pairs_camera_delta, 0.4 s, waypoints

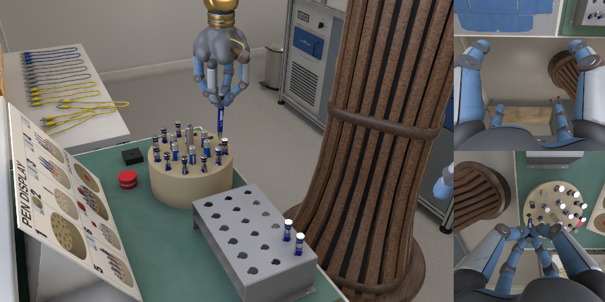R -14 -128 985, -1 83 56, -94 -19 27, 9, tips 0 -14 178, 14 0 177, 0 15 178, -15 0 178. L 391 69 505, -1 83 56, -95 -19 26, 195, tips 0 110 179, 110 0 179, 0 -110 179, -110 0 179. Camera 1482, 1 -83 -56

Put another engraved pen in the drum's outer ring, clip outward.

R: position x=+5 y=+22 z=+15 grip=-9 thumb thumb_x=+0 thumb_y=+5 thumb_z=-3 index index_x=-4 index_y=+0 index_z=-2 middle middle_x=+0 middle_y=-6 middle_z=-3 ring ring_x=+5 ring_y=+1 ring_z=-3 | L: position x=+0 y=+0 z=+0
